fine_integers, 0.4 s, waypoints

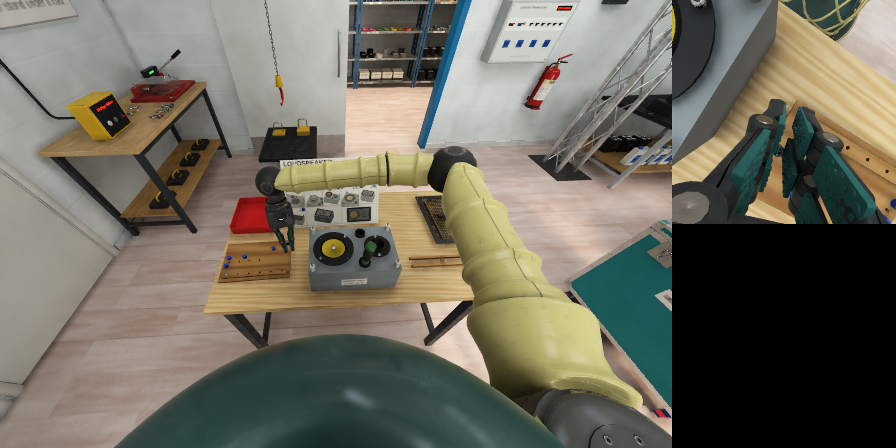R 608 118 160, -25 -7 -97, -26 97 0, 10. Base. Head -5 48. Camera 128 -7 782, 67 -6 -74, -9 -100 0
60785,11824,16024,3808,-28590,486,971,0,0,0,-873,8381

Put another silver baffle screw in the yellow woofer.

62173,2575,19292,5431,-28280,822,0,1,2,1,-862,8383
